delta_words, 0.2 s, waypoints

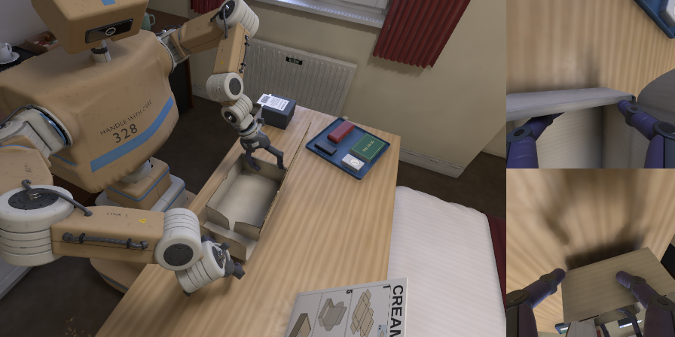R -24 668 321, 14 85 51, -77 -23 60, 67, tips 0 -42 146, 0 42 146. L 97 669 629, 46 89 -6, 84 -46 -29, 67, tips 0 43 146, 0 -41 146. Base. Camera 736, 5 73 68, 100 -7 0

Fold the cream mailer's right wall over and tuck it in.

R right 8 up 10 away 25 tipaway 5 cw 6 tipleft 6 open 1t500502501i500500500 L left 7 down 14 away 2 tipaway 1 tipleft 3 close 15t500468493i500500500 B500500500
